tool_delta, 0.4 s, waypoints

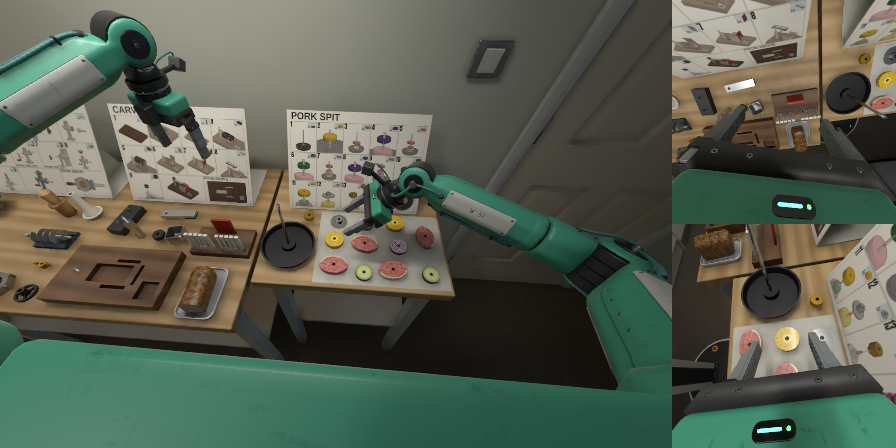R 35 518 421, -70 72 3, 4 -1 100, 70. L -356 345 501, 0 100 0, 92 0 -40, 110. Base. Head 5 52. Camera 626, 0 79 62, 100 0 0

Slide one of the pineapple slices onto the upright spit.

R502501507499502503500 L498498500500500501500 B500500500
